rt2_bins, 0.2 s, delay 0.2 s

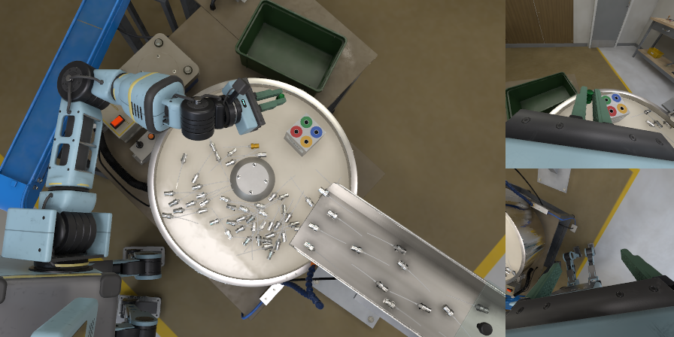R 394 -176 283, 0 0 -100, 0 -100 0, 110. L 546 581 183, 81 40 -43, 42 -91 -6, 12. Base. Camera 498 290 1042, 0 14 -99, 100 5 0

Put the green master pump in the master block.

0 128 128 128 128 128 128 0 147 119 132 132 114 142 255 128 128 128
